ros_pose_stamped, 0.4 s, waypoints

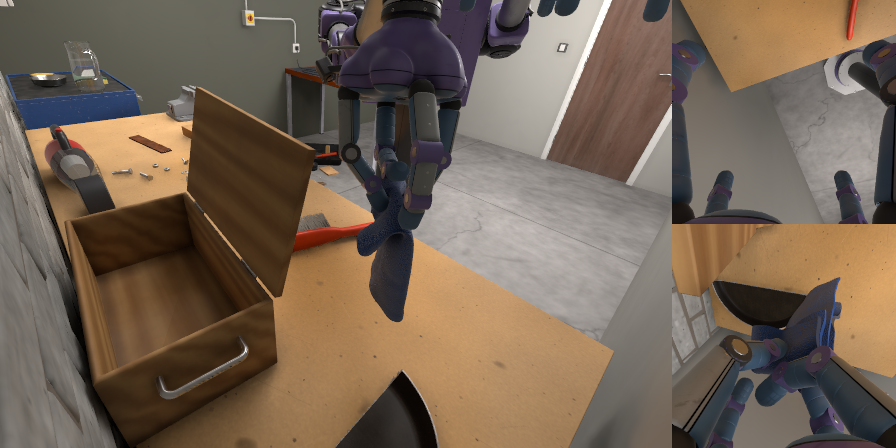R 860 -234 297, 31 -4 -95, -5 100 -6, 6, tips 0 -9 178, -23 0 138, 1 16 181, -68 0 179. L 685 -7 500, 0 0 -100, -44 -90 0, 195, tips 0 110 179, 110 0 179, 0 -110 179, -110 0 179. Camera 1196 -324 478, -84 7 -54, 5 100 5
right_pose: {position: {x: 0.8596, y: -0.2343, z: 0.2969}, orientation: {x: -0.031, y: 0.987, z: -0.026, w: 0.156}}
right_gripper: {position: 0.0062}
right_thumb: {thumb_x: 0.0000, thumb_y: -0.0093, thumb_z: 0.1779}
right_index: {index_x: -0.0225, index_y: 0.0001, index_z: 0.1375}
right_middle: {middle_x: 0.0007, middle_y: 0.0165, middle_z: 0.1810}
right_ring: {ring_x: -0.0678, ring_y: 0.0000, ring_z: 0.1790}
left_pose: {position: {x: 0.6852, y: -0.0068, z: 0.5004}, orientation: {x: -0.974, y: 0.225, z: 0.001, w: 0.000}}
left_gripper: {position: 0.1954}
left_thumb: {thumb_x: 0.0000, thumb_y: 0.1098, thumb_z: 0.1788}
left_index: {index_x: 0.1099, index_y: 0.0000, index_z: 0.1788}
left_middle: {middle_x: 0.0000, middle_y: -0.1099, middle_z: 0.1788}
left_ring: {ring_x: -0.1099, ring_y: 0.0000, ring_z: 0.1788}

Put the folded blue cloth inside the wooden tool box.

right_pose: {position: {x: 0.9397, y: -0.3504, z: 0.3264}, orientation: {x: 0.131, y: 0.936, z: -0.019, w: 0.326}}
right_gripper: {position: 0.0000}
right_thumb: {thumb_x: 0.0000, thumb_y: -0.0035, thumb_z: 0.1747}
right_index: {index_x: -0.0228, index_y: 0.0001, index_z: 0.1373}
right_middle: {middle_x: 0.0003, middle_y: 0.0038, middle_z: 0.1741}
right_ring: {ring_x: -0.0675, ring_y: 0.0000, ring_z: 0.1789}
left_pose: {position: {x: 0.6850, y: -0.0069, z: 0.5003}, orientation: {x: -0.974, y: 0.225, z: 0.001, w: 0.000}}
